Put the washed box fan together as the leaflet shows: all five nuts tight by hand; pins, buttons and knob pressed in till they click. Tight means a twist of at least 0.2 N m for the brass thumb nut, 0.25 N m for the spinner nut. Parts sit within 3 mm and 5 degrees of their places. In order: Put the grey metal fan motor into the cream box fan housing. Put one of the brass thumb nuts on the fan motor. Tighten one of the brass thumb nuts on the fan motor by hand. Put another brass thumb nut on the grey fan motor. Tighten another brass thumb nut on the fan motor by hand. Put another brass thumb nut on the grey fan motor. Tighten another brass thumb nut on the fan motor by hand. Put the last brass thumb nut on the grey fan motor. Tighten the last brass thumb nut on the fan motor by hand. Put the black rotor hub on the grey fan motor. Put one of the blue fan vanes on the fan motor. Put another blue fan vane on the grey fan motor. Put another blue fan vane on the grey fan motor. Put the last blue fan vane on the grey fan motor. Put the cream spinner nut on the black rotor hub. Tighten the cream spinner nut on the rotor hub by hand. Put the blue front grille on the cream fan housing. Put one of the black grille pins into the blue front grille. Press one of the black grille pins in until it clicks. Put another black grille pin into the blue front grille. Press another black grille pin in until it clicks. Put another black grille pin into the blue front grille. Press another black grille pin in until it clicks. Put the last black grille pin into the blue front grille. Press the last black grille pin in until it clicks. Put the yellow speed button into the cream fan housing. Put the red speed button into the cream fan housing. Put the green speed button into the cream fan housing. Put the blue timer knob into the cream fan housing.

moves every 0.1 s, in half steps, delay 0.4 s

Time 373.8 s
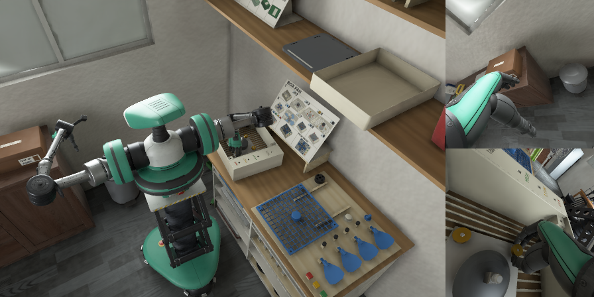C548 R520865568500600499511499401021t515528624i524564626m506563625r490540566l478539560e547765540 L303795522500600499576500435096t515512623i521394624m504394625r487393622l472396602e324749421

R502500500500612502500t505527489i498486495r500500497l501500497
R502498498500612502500t505528489i497484495m500487495r500500497
R502498498500612500500r500500497l500500498
R500498498500612500500r500500497l500500498e511480424
R502498498502614502500t506526490m499488495r500500497l500500498
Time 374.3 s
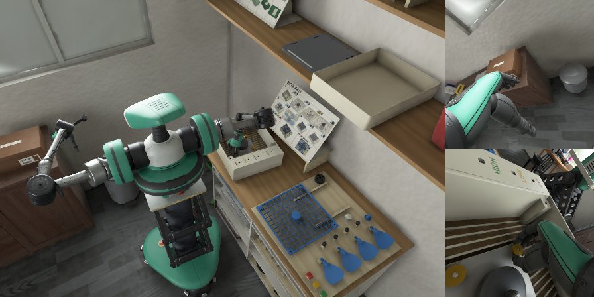C548 R520866569501600499433500426016t513531623i525563625m506562624r490540562l479539556e550763533 L303795522500600499576500435096t515512623i521394624m504394625r487393622l472396602e324750421

R502498498502614502500t506524491i498486495m499489495r500501497l500501498
R500498496500604502500t504518495i498490497m499492497r500501499
R500498496500564500500t501506499i499496499m500497499r500500501l500500501
R500498496502514500500t499500500i500501500m501500500
R500500498502456500500t500499500i500501500m501501500
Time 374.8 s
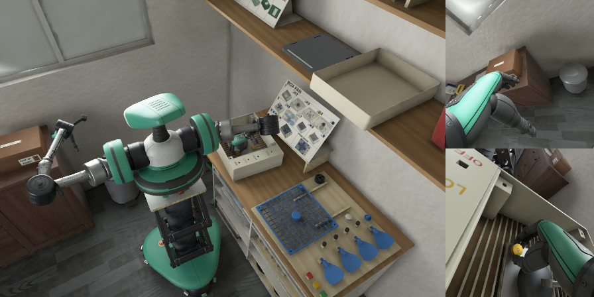C548 R521866569501600499400501510017t514530624i524563625m506561625r491540558l479540553e552757514 L303795522500600499576500435096t515512623i521394624m504394625r487393622l472396602e324749421

R500500498500412500500t501499500i500502500m500501500
R500500500500392500500t501498499m500502499
R500500500500388500500t500495499i500505499m500505499r500500501l500500501
R500500500500388498500t501496500i500504500m500506500r499500503l500500502
R498500500500388498500r499500504l500500503
